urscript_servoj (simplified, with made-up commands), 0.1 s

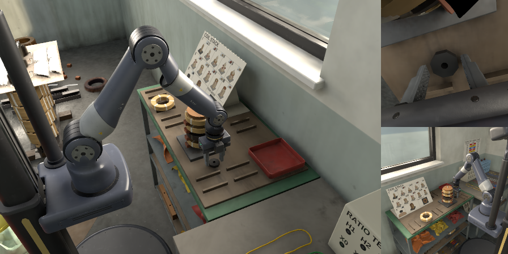R joints 6 47 93 0 41 -96, 499 -44 39, 0 0 -100, 100 0 0, 52. Torso joints 531. Base. Camera 119 -799 881, 28 73 -62, 92 -39 -4
servoj([0.1012, 0.8160, 1.6147, 0.0014, 0.7145, -1.6778])
rq_move(134)
set_torso([0.531])
set_base([0.000, 0.000, 0.0000])

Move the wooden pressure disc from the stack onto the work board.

servoj([0.1002, 0.7168, 1.6031, 0.0007, 0.8263, -1.6762])
rq_move(42)
